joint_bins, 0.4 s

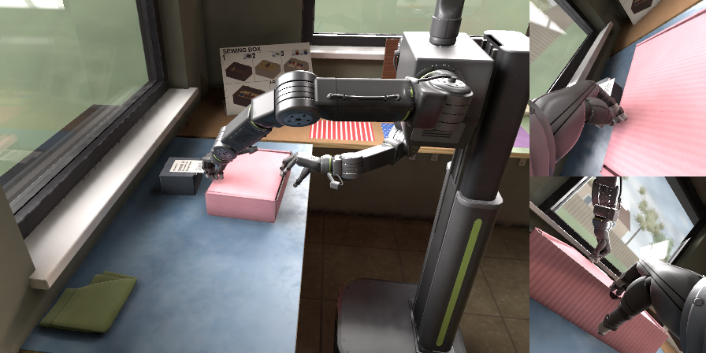R joints -7 10 -51 111 103 55 -104, 431 -6 79, 74 -3 -67, 67 -2 75, 46, tips 8 -10 103, 19 47 107, 3 49 106, -10 45 102, -23 41 92. L joints 98 16 -140 71 -19 10 130, 624 53 90, 6 -7 -100, -63 78 -9, 0, tips 11 -56 95, 17 -34 102, 3 -39 102, -10 -42 102, -23 -44 91. Torso joints 727. Base. Camera 295 1093 753, 15 -84 -52, -98 -17 -1

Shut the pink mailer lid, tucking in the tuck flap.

120 130 124 133 120 131 130 134 128 128 128 128 128 128 128 128 128 128 128 128 128 128 128 136 134 121 151 129 114 129 0 128 128 128 128 128 128 128 128 128 128 128 128 128 128 128 128 128 128 128
